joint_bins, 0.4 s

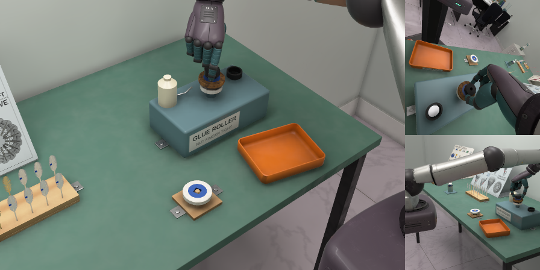R joints 18 75 66 41 -31 107 -122, 613 61 143, 0 0 -100, -82 58 0, 18, tips 15 24 124, 15 71 125, 6 45 63, -10 43 56, -22 41 51. Torso joints 630. Camera -166 581 791, 63 -41 -66, -51 -86 4

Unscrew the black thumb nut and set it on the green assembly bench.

128 128 128 128 128 128 128 66 128 125 128 128 130 128 128 127 132 128 127 132 127 128 131 128
